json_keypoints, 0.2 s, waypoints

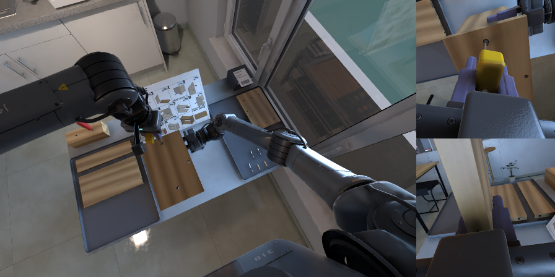R 467 39 207, 0 100 1, 100 0 0, 20. L 464 59 418, 0 -1 -100, -44 -90 0, 26. Base. Camera 209 -21 957, 30 -13 -94, -40 -92 0
{"right": {"points": [466.7, -81.2, 205.4, 446.6, 38.8, 206.8, 486.8, 38.8, 206.9]}, "left": {"points": [464.0, 59.3, 537.8, 454.5, 38.1, 417.8, 474.4, 79.0, 417.7]}, "base": [0.0, 0.0, 0.000]}

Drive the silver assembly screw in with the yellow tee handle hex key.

{"right": {"points": [466.8, -80.7, 206.0, 456.3, 39.3, 206.9, 476.7, 39.4, 207.0]}, "left": {"points": [463.5, 60.5, 532.5, 459.5, 51.0, 412.5, 468.2, 69.0, 412.5]}, "base": [-0.1, -0.1, 0.000]}
